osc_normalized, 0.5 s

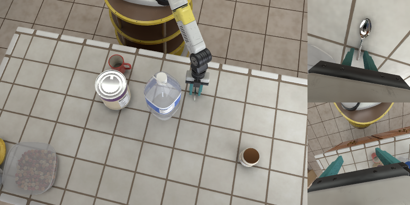R 411 -140 421, 0 0 -100, 0 100 0, 110. L 674 418 17, 25 2 -97, -9 100 0, 32. Camera 1252 417 1470, -31 -13 -94, -23 97 -6

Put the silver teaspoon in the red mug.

[0.000, 0.000, 0.000, 0.000, 0.000, 0.000, -1.00, -0.007, 0.001, -0.005, 0.000, 0.000, 0.000, 1.00]
